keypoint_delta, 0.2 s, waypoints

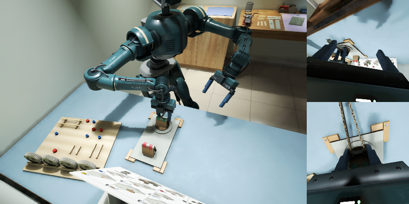R -1 669 580, 0 100 -1, 92 -1 -40, 46. L 241 585 617, -50 82 -26, 46 0 -89, 110. Base. Camera 712, -6 69 72, 100 9 0

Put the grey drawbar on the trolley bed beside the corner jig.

R500502500505500498494500502 L500500500
